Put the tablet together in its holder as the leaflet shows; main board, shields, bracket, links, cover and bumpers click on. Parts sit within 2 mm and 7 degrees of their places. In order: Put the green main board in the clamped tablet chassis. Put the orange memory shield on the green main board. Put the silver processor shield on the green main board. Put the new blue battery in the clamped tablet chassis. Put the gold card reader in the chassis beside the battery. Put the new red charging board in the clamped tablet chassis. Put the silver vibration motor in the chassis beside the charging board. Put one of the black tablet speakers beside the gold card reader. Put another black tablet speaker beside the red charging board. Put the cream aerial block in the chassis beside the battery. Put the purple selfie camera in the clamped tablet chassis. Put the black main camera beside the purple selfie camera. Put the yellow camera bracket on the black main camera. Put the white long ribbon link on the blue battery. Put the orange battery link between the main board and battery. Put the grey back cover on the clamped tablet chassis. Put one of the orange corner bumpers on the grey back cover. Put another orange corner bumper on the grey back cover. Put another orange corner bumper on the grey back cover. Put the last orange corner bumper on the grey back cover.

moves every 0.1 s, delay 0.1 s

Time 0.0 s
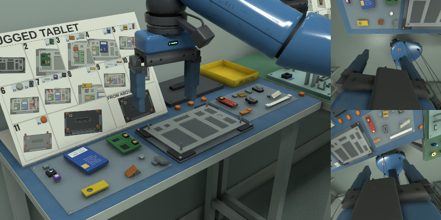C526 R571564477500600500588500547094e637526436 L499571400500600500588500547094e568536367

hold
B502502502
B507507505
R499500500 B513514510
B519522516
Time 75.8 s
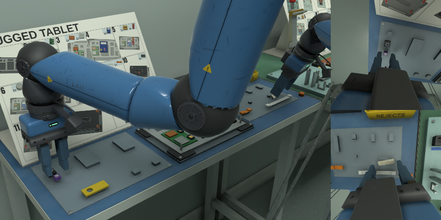C526 R587613511470592526566500575062e616557416 L443612406500600500578500563025e513555368

R500501500
R500502500
R500504501
R499506502
R498507502
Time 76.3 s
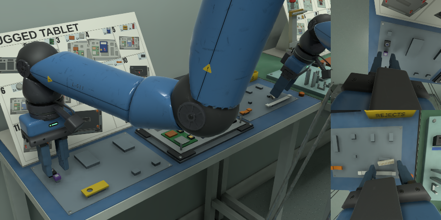C526 R587615511470592526566500575062e616557417 L443612406500600500578500563025e513555368

R498506502
R499504502
R499503501
hold
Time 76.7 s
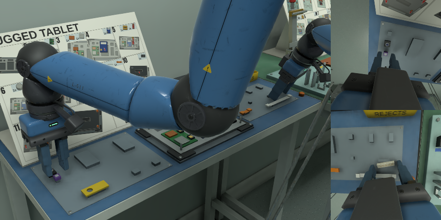C526 R587617512470592526566500575062e616557418 L443612406500600500578500563025e513555368

R500501500
R500500500500500500460
R500500500500500500460
R500500501500500500460
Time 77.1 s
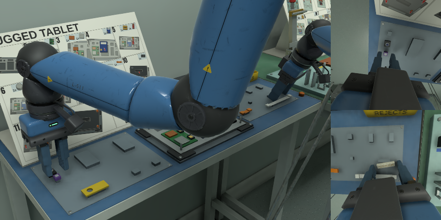C526 R586618512470592526566500575062e616557418 L443612406500600500578500563025e513555368

hold
R500499500500500500460
R500499500500500500490
R500500500500500500490
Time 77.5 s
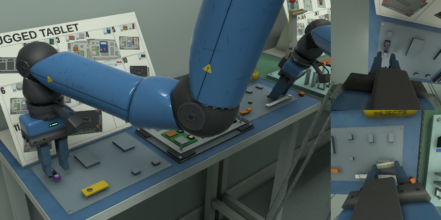C526 R586618512470592526566500575049e616557418 L443612406500600500578500563025e513555368

R500500500500500500490
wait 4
R500495500
R500490499
R498486497499500499500
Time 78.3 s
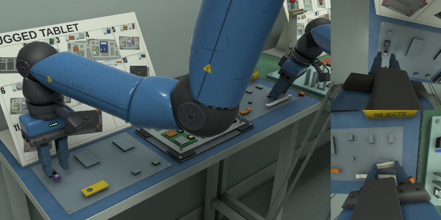C526 R586616512470592526566500575049e616557418 L443612406500600500578500563025e513555368

R493482496499500498500
R482483491497501497500
R472487484494502495500
R460493478491502493500
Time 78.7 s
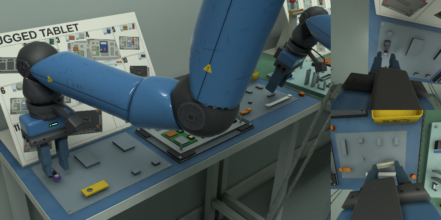C526 R579609508475594522567500574049e617557419 L443612406500600500578500563025e513555368

R452498473490502492500
R449501470489503491500
R447501470488503490500
R446500469488503490500
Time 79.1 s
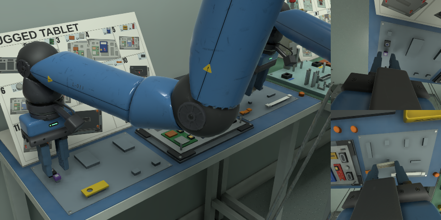C526 R557608496490599507570502571049e612557429 L443612406500600500578500563025e513555368

R446500469489503491500
R447500469489503490500
R447500469489503490500
R447500470489503490500
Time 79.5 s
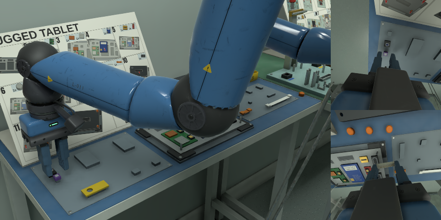C526 R533608482506599492574501567049e595554441 L443612406500600500578500563025e513555368

R449500471490503490500
R457501476491503492500
R466504481493502494500
R478507488495501496500
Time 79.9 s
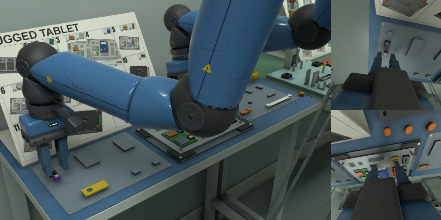C526 R514610472519596478577500564049e574545448 L442612406500600500578500563025e513555368

R489509494498501498500
R497508498
R500505499
R500503500
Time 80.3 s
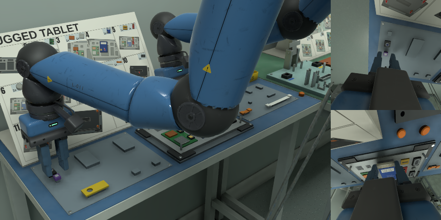C526 R511613470520595476577499563049e569542449 L443612406500600500578500563025e513555368

R500501500
hold
hold
hold
R501501500
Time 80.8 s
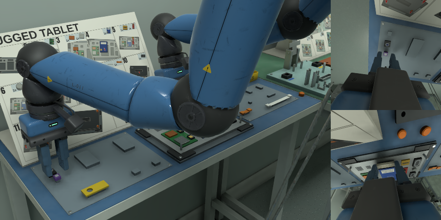C526 R510613470520595476577499564049e569542449 L443612406500600500578500563025e513555368

R500502500
R500503500
R500503500
R500503500
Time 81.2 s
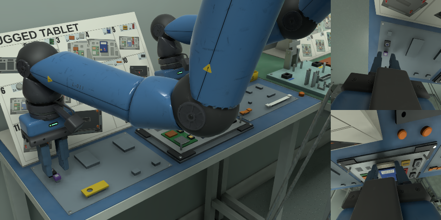C526 R511614470520595476577499564049e569542449 L443612406500600500578500563025e513555368

R500502500
R500501500
R500501500
hold
hold
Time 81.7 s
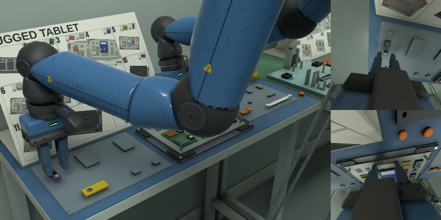C526 R511615470520595476577500564049e569542449 L443612406500600500578500563025e513555368

R500501500500500500510
R500501500500500500509
hold
hold
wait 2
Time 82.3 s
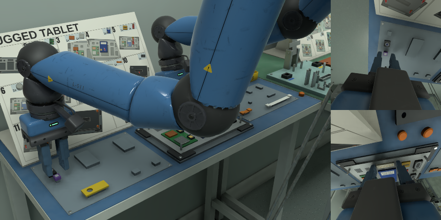C526 R511615470520595476577500563057e569542449 L443612406500600500578500563025e513555368

hold
hold
R500496499 L500502500
R501491499500500500467 L499505499
R505486502500497501500 L499507499500499500500
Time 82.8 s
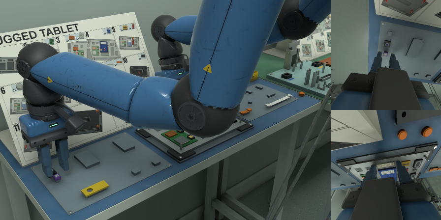C526 R511613470520595476577500564058e570543449 L442613405500600500578500563025e513555368

R512484505499493502500 L500507500
R525487511499486505500 L501506500
R539492517499478508500 L501504500
R550497521499471509500 L501503500
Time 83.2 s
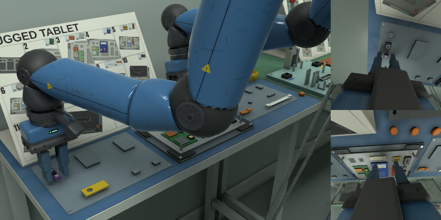C526 R521608475516596479562506578031e581549446 L442616405500600500577500563025e513555368

R556499524500467509500 L501502500500500500475
R558501525501466509500
R559501525501465509500
R559501525502464508500
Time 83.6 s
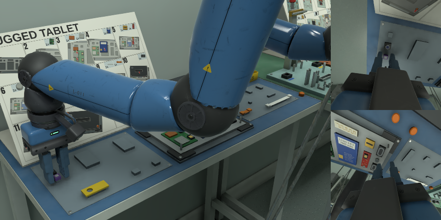C526 R546607485510599487514512598024e600555440 L443617405500600500577500563012e513555368

R559501525503464508500
R558501526503465507500 L500500500
R557501525504466506500
R551503522504469504500
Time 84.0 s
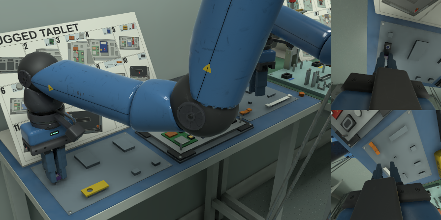C526 R572608496503600495461506592024e612557431 L442617405500600500577500563012e513555368

R541507518504474503500
R527510512503483502500
R514510507502491500500
R506509503501496499500
